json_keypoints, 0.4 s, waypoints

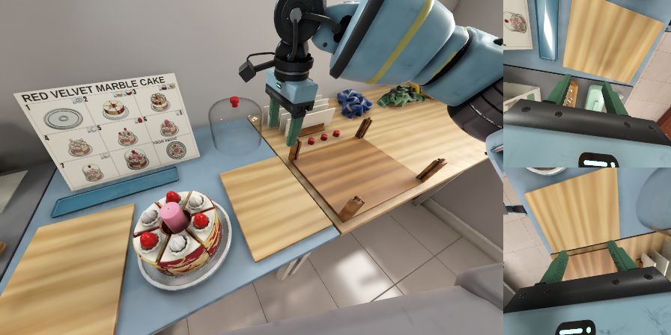R 540 -135 226, 0 1 -100, 97 25 0, 75. L 419 459 227, 0 -1 -100, -97 -22 0, 58. Base. Camera 211 -12 456, 68 -10 -72, -15 -99 0
{"right": {"points": [540.5, -135.7, 345.7, 494.2, -146.6, 225.9, 585.7, -122.5, 225.6]}, "left": {"points": [418.6, 459.9, 346.7, 380.8, 450.6, 226.7, 457.0, 467.9, 226.8]}, "base": [0.0, 0.0, 0.000]}

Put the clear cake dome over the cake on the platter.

{"right": {"points": [540.5, -135.8, 345.7, 494.1, -146.7, 225.8, 585.7, -122.6, 225.6]}, "left": {"points": [418.6, 459.5, 346.7, 380.9, 450.2, 226.7, 457.0, 467.6, 226.8]}, "base": [0.3, -13.6, 0.075]}
